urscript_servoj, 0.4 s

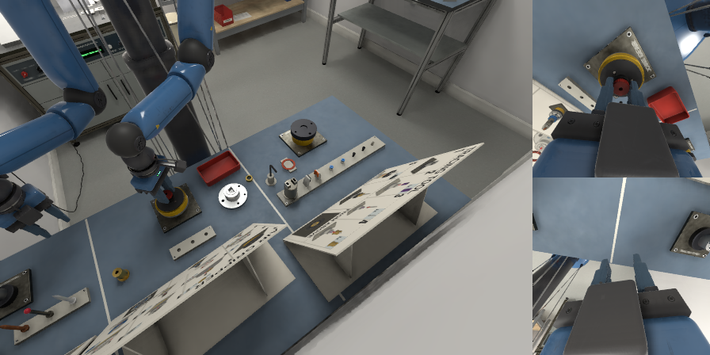R joints 45 -2 111 0 -110 -66, 319 -454 117, 0 1 -100, 36 -93 -1, 42. L joints -53 23 72 0 -95 -84, 378 -181 85, -1 -1 -100, -68 73 0, 29. Torso joints 820. Base. Camera 862 -121 680, -50 28 -82, 56 83 -5
servoj([0.7848, -0.0289, 1.9346, 0.0010, -1.9125, -1.1493]) # right
rq_move(141) # right
servoj([-0.9236, 0.4026, 1.2631, 0.0082, -1.6631, -1.4664]) # left
rq_move(178) # left
set_torso([0.820])
set_base([0.000, 0.000, 0.0000])

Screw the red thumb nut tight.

servoj([-0.9239, 0.4019, 1.2630, 0.0074, -1.6609, -2.1030]) # left
rq_move(193) # left
